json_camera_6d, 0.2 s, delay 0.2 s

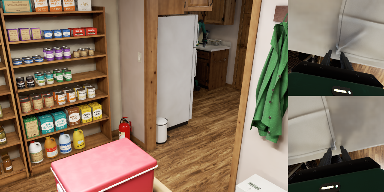R 1281 -1057 5489, 1 94 35, 57 28 -77, 34. L 1124 -1134 5700, 1 94 35, 57 28 -77, 34. Base. Camera 944, -1 -94 -34
{"right": {"position": [1.281, -1.057, 5.489], "rotation": [0.820, -0.204, 0.534, 0.572, 0.281, -0.771], "gripper": 0.034}, "left": {"position": [1.124, -1.134, 5.700], "rotation": [0.820, -0.209, 0.532, 0.572, 0.278, -0.772], "gripper": 0.034}, "base": [0.000, 0.000, 0.000]}

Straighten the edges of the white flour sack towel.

{"right": {"position": [1.280, -1.078, 5.481], "rotation": [0.820, -0.204, 0.535, 0.572, 0.279, -0.771], "gripper": 0.034}, "left": {"position": [1.122, -1.156, 5.691], "rotation": [0.820, -0.209, 0.533, 0.572, 0.278, -0.772], "gripper": 0.034}, "base": [0.000, 0.000, 0.000]}
